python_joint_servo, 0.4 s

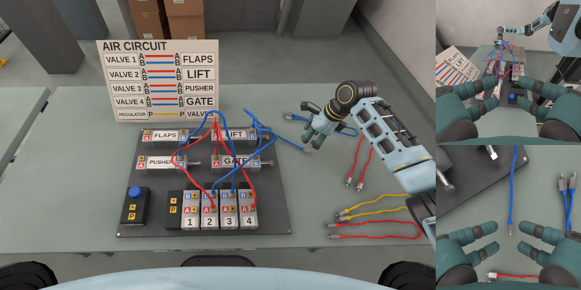R joints 33 41 -30 80 57 -88 43, 527 -307 900, 7 17 -98, 89 -46 -1, 27, tips 19 -21 109, 19 21 109, -19 22 109, -19 -22 109. L joints -18 69 45 86 142 -110 17, 347 417 1222, 9 -94 -34, -99 -10 1, 25, tips 19 21 109, 19 -21 109, -19 -21 109, -19 21 109. Torso joints 791. Base. Head 0 57. Camera 124 1 1478, 54 0 -84, 0 -100 0
right.servo_j([0.577, 0.713, -0.526, 1.393, 0.996, -1.534, 0.745])
right.gripper.move(0.027)
right.move_thumb(0.019, -0.021, 0.109)
right.move_index(0.019, 0.021, 0.109)
right.move_middle(-0.019, 0.022, 0.109)
right.move_ring(-0.019, -0.022, 0.109)
left.servo_j([-0.319, 1.198, 0.778, 1.498, 2.480, -1.923, 0.296])
left.gripper.move(0.025)
left.move_thumb(0.019, 0.021, 0.109)
left.move_index(0.019, -0.021, 0.109)
left.move_middle(-0.019, -0.021, 0.109)
left.move_ring(-0.019, 0.021, 0.109)
torso.move(0.791)
base.move(0.000, 0.000, 0.000)
head.move(0.000, 0.997)

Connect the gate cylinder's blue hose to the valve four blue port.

right.servo_j([0.594, 0.667, -0.580, 1.322, 0.925, -1.504, 0.735])
right.move_thumb(0.019, -0.022, 0.109)
right.move_middle(-0.019, 0.022, 0.110)
right.move_ring(-0.019, -0.022, 0.110)
left.servo_j([-0.319, 1.197, 0.777, 1.497, 2.481, -1.924, 0.296])
head.move(-0.002, 0.996)
